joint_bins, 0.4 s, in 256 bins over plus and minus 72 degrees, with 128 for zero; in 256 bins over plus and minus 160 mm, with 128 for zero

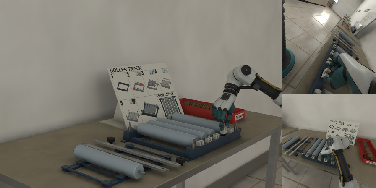R joints 9 24 112 57 -95 -47, 418 -232 78, 0 0 -100, 41 91 0, 13, tips 14 27 124, 15 65 125, 7 45 63, -10 43 56, -22 42 51. Torso joints 428. Base. Camera 348 1508 532, 24 -95 -19, -97 -25 5

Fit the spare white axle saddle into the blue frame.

128 128 127 127 129 127 0 128 128 128 128 128 128 128 128 128 128 128 128 128 128 128 128 128 128 128
